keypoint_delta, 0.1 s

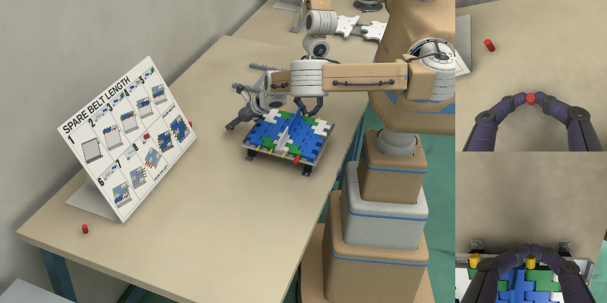R 259 908 1377, -1 100 -2, 91 0 -41, 0, tips 0 -7 146, 0 4 147. L 16 946 1366, -51 74 43, 64 0 77, 7, tips 0 12 146, 0 -12 146. Base. Camera 1830, 0 61 79, 100 0 0

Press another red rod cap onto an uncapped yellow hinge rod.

R500500500t500506497i500490495 L500487500495500494504500504t500483492i500524488 B500500500
